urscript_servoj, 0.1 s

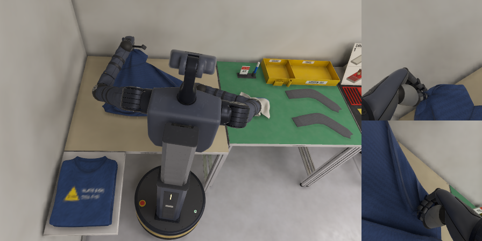R joints 48 29 -83 101 12 -67 74, 521 -50 17, 8 1 -100, 98 15 8, 0, tips 16 44 121, 21 59 125, 4 58 124, -12 54 121, -28 56 109. L joints 36 44 -24 87 26 -55 30, 687 396 192, 34 6 -94, -93 -15 -35, 0, tips 14 -38 125, 21 -52 126, 3 -51 125, -13 -47 122, -28 -49 110. Torso joints 769. Base. Camera -618 9 1338, 57 0 -82, 12 -99 9
servoj([0.8409, 0.5119, -1.4516, 1.7570, 0.2050, -1.1637, 1.2875]) # right
rq_move(255) # right
set_thumb([0.016, 0.044, 0.121]) # right
set_index([0.021, 0.059, 0.125]) # right
set_middle([0.004, 0.058, 0.124]) # right
set_ring([-0.012, 0.054, 0.121]) # right
set_little([-0.028, 0.056, 0.109]) # right
servoj([0.6233, 0.7672, -0.4107, 1.5243, 0.4488, -0.9533, 0.5171]) # left
rq_move(255) # left
set_thumb([0.014, -0.038, 0.125]) # left
set_index([0.021, -0.052, 0.126]) # left
set_middle([0.003, -0.051, 0.125]) # left
set_ring([-0.013, -0.047, 0.122]) # left
set_little([-0.028, -0.049, 0.110]) # left
set_torso([0.769])
set_base([0.000, 0.000, 0.0000])

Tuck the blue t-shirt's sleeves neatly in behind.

servoj([0.8427, 0.5114, -1.4515, 1.7571, 0.2166, -1.1682, 1.2815]) # right
set_thumb([0.016, 0.050, 0.119]) # right
set_index([0.020, 0.050, 0.122]) # right
set_middle([0.004, 0.056, 0.123]) # right
set_little([-0.028, 0.057, 0.109]) # right
servoj([0.6243, 0.7667, -0.4110, 1.5234, 0.4483, -0.9531, 0.5166]) # left
set_thumb([0.017, -0.060, 0.117]) # left
set_index([0.019, -0.039, 0.121]) # left
set_middle([0.004, -0.046, 0.123]) # left
set_ring([-0.013, -0.048, 0.122]) # left
set_base([0.000, 0.000, -0.0004])
